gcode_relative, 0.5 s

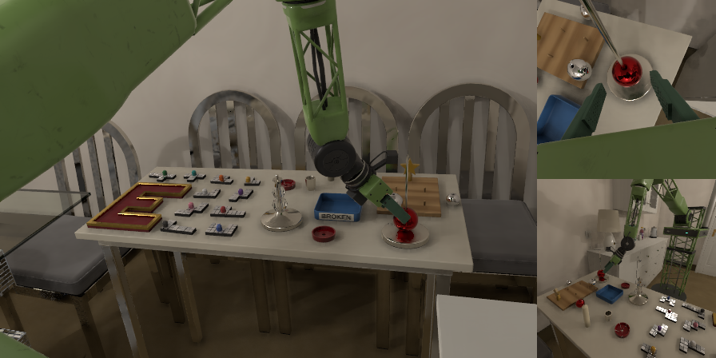R 977 -77 79, 50 -41 -76, -65 -76 -1, 73. Base. Camera 58 -339 601, 76 50 -41, 51 -86 -10

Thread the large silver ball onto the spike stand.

G91 G1 X25.3 Y45.5 Z30.4 A0.2 B0.1 C2.8 S73.1
